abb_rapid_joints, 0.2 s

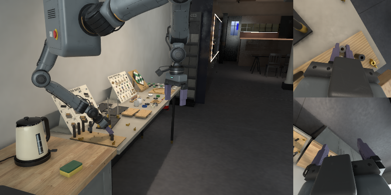R joints -44 118 20 130 -57 -1 145, 336 -364 396, 0 0 -100, 0 -100 0, 94. L joints -31 6 -9 86 4 -17 4, 285 221 32, 60 -4 -80, -6 -100 0, 20. Torso joints 785. Base. Camera -364 -1148 690, 55 79 -26, 83 -56 2
T_ROB_R: MoveAbsJ [-44.2,117.8,19.9,129.6,-56.5,-1.3,144.6], vmax, fine, tool0;
T_ROB_R: g_MoveTo 94.0;
T_ROB_L: MoveAbsJ [-31.5,5.5,-9.1,86.1,4.5,-17.4,4.4], vmax, fine, tool0;
T_ROB_L: g_MoveTo 19.9;
Set_torso [785.2];
Set_base [0.0,0.0,0.0];

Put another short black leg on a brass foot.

T_ROB_L: MoveAbsJ [-33.5,6.3,-7.9,93.7,4.3,-22.9,5.2], vmax, fine, tool0;
T_ROB_L: g_MoveTo 0.9;
Set_base [0.0,-0.1,0.0];
